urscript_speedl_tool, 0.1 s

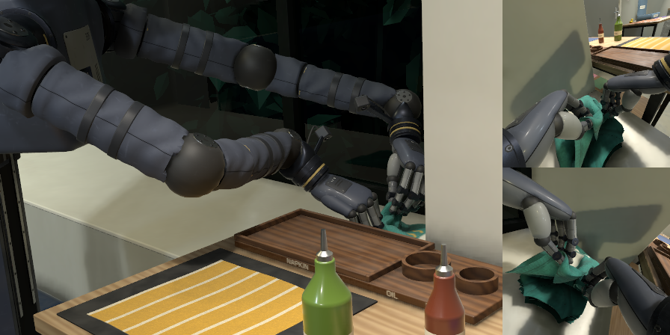R 173 547 1421, 27 95 14, 78 -13 -61, 0, tips 14 49 121, 22 57 126, 4 52 124, -13 49 122, -27 51 109. L 227 509 1466, -39 88 -28, -39 12 91, 0, tips 17 -46 123, 21 -59 127, 4 -54 125, -12 -50 122, -28 -51 110. Base. Camera 652, -2 27 96, 100 7 0

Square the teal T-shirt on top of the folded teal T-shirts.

speedl(in_tool([0.032, -0.008, 0.024, 0.05, 0.12, -0.09]), a=5) # right
rq_move(255) # right
set_thumb([0.000, 0.000, 0.000]) # right
set_index([0.000, 0.000, 0.000]) # right
set_middle([0.000, 0.000, 0.000]) # right
set_ring([0.000, 0.000, 0.000]) # right
set_little([0.000, 0.000, 0.000]) # right
speedl(in_tool([-0.005, 0.002, -0.003, 0.00, 0.00, 0.00]), a=5) # left
rq_move(255) # left
set_thumb([0.000, 0.000, 0.000]) # left
set_index([0.000, 0.000, 0.000]) # left
set_middle([0.000, 0.000, 0.000]) # left
set_ring([0.000, 0.000, 0.000]) # left
set_little([0.000, 0.000, 0.000]) # left
set_base([0.000, 0.000, 0.00])
